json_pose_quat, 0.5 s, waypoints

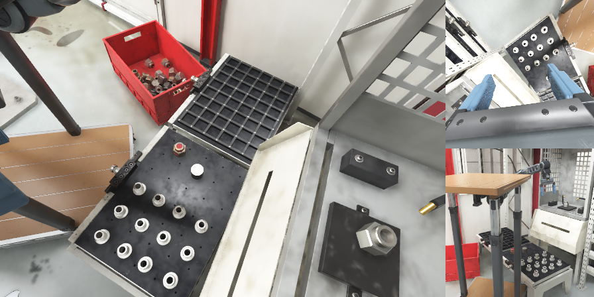R 403 -435 1069, -3 -18 -98, -42 89 -16, 94. Camera 600 -592 1342, 20 45 -87, 97 -21 11
{"arm": {"position": [0.403, -0.435, 1.069], "rotation": [0.034, 0.212, -0.973, 0.088], "gripper": 0.094}}

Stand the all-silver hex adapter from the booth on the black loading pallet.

{"arm": {"position": [0.546, -0.473, 1.026], "rotation": [0.069, 0.446, -0.873, 0.184]}}
